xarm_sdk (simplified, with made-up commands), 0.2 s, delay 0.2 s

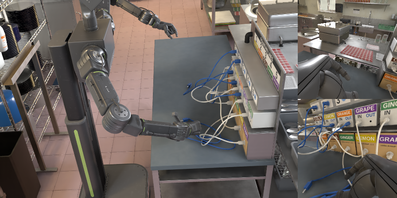R 498 -228 118, -19 74 -65, 97 24 0, 15, tips 12 20 105, 13 59 106, 5 36 62, -8 33 55, -18 32 50. L 446 364 333, 45 -54 -71, -76 -65 1, 15, tips 13 -20 104, 13 -59 105, 5 -36 63, -8 -34 55, -18 -33 50. Base. Camera 428 -1563 1178, -7 83 -55, 100 3 -9
right.set_servo_cartesian([498.3, -227.8, 118.3, -179.8, -49.7, 103.8])
right.set_gripper_position(159)
right.move_thumb(12.3, 19.7, 104.6)
right.move_index(12.7, 58.7, 105.6)
right.move_middle(5.5, 36.1, 61.7)
right.move_ring(-8.4, 33.5, 55.2)
right.move_little(-17.6, 32.3, 50.1)
left.set_servo_cartesian([445.9, 363.7, 332.6, 179.6, -44.9, -49.5])
left.set_gripper_position(155)
left.move_thumb(12.5, -20.3, 104.4)
left.move_index(13.1, -58.9, 105.4)
left.move_middle(4.8, -36.1, 62.6)
left.move_ring(-8.0, -34.3, 55.2)
left.move_little(-18.2, -32.5, 49.5)
base.move(0.0, 0.0, 0.0)

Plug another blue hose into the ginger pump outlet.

right.set_servo_cartesian([491.2, -209.2, 46.7, -180.0, -50.1, 111.3])
right.set_gripper_position(157)
right.move_thumb(12.5, 20.2, 104.8)
right.move_index(12.7, 58.2, 105.5)
right.move_middle(5.4, 36.4, 62.3)
right.move_little(-17.5, 32.3, 50.2)
left.set_servo_cartesian([446.0, 363.9, 332.4, 179.6, -44.9, -49.5])
left.set_gripper_position(150)
left.move_thumb(13.2, -20.3, 104.4)
left.move_index(13.0, -58.9, 105.4)
left.move_middle(4.7, -36.2, 62.7)
left.move_ring(-8.0, -34.3, 55.3)
left.move_little(-18.0, -32.5, 49.4)
base.move(0.0, 0.2, 0.0)
